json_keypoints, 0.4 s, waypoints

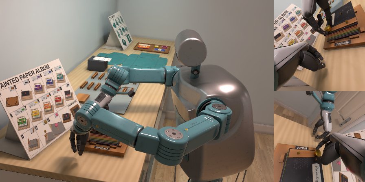R 544 96 89, 0 0 -100, 80 59 0, 15, tips 9 26 124, 22 67 125, 7 45 70. L 614 197 48, 0 0 -100, -36 93 -1, 10, tips 15 -34 125, 21 -59 125, 4 -59 125. Base. Camera 641 1315 717, -18 -92 -35, -98 16 9
{"right": {"points": [543.1, 96.2, 209.1, 529.6, 85.8, 89.0, 557.6, 106.4, 89.1], "thumb": [8.6, 25.9, 124.2], "index": [21.6, 66.7, 125.1], "middle": [6.7, 44.5, 70.3]}, "left": {"points": [613.9, 197.8, 167.9, 608.8, 211.2, 47.9, 619.6, 183.3, 48.0], "thumb": [15.3, -34.5, 124.7], "index": [21.0, -59.3, 125.1], "middle": [3.6, -59.4, 125.2]}, "base": [0.0, 0.0, 0.000]}

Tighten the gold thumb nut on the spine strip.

{"right": {"points": [543.1, 96.2, 209.1, 535.6, 90.2, 89.1, 551.7, 102.0, 89.2], "thumb": [7.0, 42.8, 123.2], "index": [24.9, 50.5, 122.0], "middle": [6.6, 44.5, 69.5]}, "left": {"points": [613.9, 197.8, 167.9, 608.8, 211.3, 47.9, 619.6, 183.2, 48.0], "thumb": [15.3, -33.9, 124.4], "index": [20.9, -59.4, 125.0], "middle": [3.5, -59.6, 125.3]}}
